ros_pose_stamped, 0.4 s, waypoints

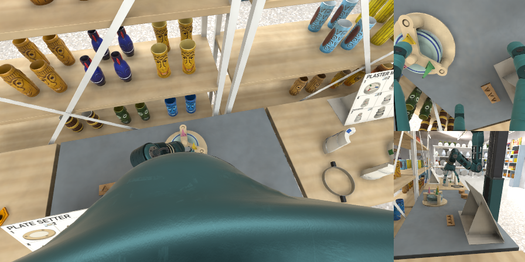R 309 38 228, 2 0 -100, -49 87 -1, 148, tips 0 -84 152, 73 42 153, -73 42 153. Base. Camera 92 -11 932, 44 -8 -89, -17 -99 0
pose: {position: {x: 0.3095, y: 0.0375, z: 0.2278}, orientation: {x: -0.251, y: 0.968, z: -0.002, w: 0.008}}
gripper: {position: 0.1478}
thumb: {thumb_x: 0.0000, thumb_y: -0.0841, thumb_z: 0.1524}
index: {index_x: 0.0731, index_y: 0.0422, index_z: 0.1525}
middle: {middle_x: -0.0730, middle_y: 0.0422, middle_z: 0.1525}
base: {forward: 0.0000, left: 0.0000, turn_left: 0.000}

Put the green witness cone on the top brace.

finished: true
